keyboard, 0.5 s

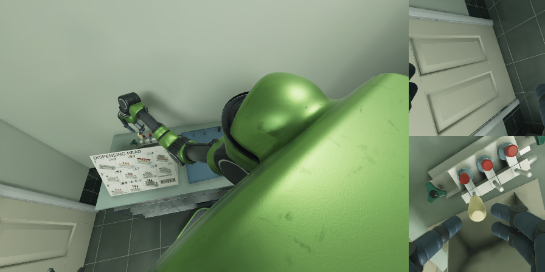R -407 662 500, 6 100 -6, 98 -7 -17, 32, tips 0 -25 146, 12 24 147, -12 23 147. L -569 809 -163, -65 71 28, 65 71 -27, 126, tips 0 75 145, 12 -74 147, -12 -74 147. Base. Head -52 55. Camera 919, 0 82 57, 100 0 0

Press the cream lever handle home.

R> f12 x1
